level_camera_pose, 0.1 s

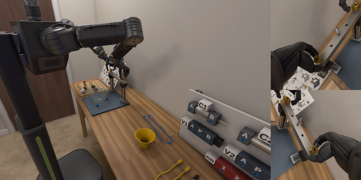R -86 360 955, 0 100 -1, 50 1 87, 35, tips 13 16 104, 20 63 105, 5 63 106, -8 33 54, -18 33 50. L -211 363 1150, -1 100 -1, -97 -1 -25, 35, tips 13 -16 104, 20 -63 105, 5 -63 105, -8 -34 55, -18 -33 50. Base. Camera 590, 1 44 90, 100 -2 0
R479590489500600499550501587035t500500500i500500500m500500500r500500500l500500500 L447591537499600499403499475035t500500500i500500500m500500500r500500500l500500500 B500500500

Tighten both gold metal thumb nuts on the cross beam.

R479590489500600499506501600035r500501501l501500499 L448590538500600500425500433035t500501500r500500501
